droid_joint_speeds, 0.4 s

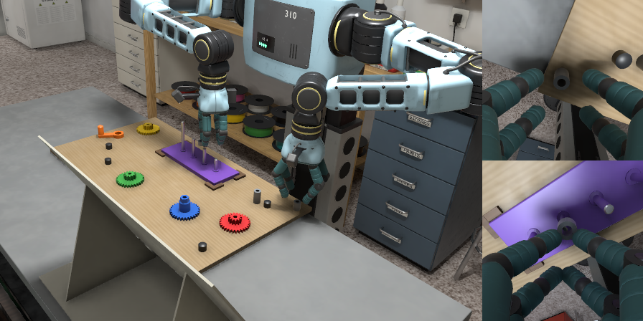R joints 94 16 -98 110 -89 82 35, 350 22 89, 0 0 -100, -51 -86 0, 8, tips 19 -8 131, 19 16 131, -19 6 131, -19 -7 131. L joints 83 83 -97 139 -101 82 -11, 320 271 57, 0 0 -100, 38 -92 0, 31, tips 19 24 131, 19 -23 131, -19 -24 131, -19 23 131. Torso joints 729. Base. Camera 1020 806 608, -61 -62 -49, -73 68 4

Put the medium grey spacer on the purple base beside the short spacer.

[-0.01, -0.05, -0.02, 0.01, -0.04, -0.02, 0.07, 1.00, 0.000, 0.000, 0.000, 0.000, 0.000, 0.000, 0.000, 0.000, 0.000, 0.000, 0.000, 0.000, 0.00, 0.00, 0.00, 0.00, 0.00, 0.00, 0.00, 0.72, 0.000, 0.000, 0.000, 0.000, 0.000, 0.000, 0.000, 0.000, 0.000, 0.000, 0.000, 0.000, 0.000, 0.000, 0.000, 0.000]
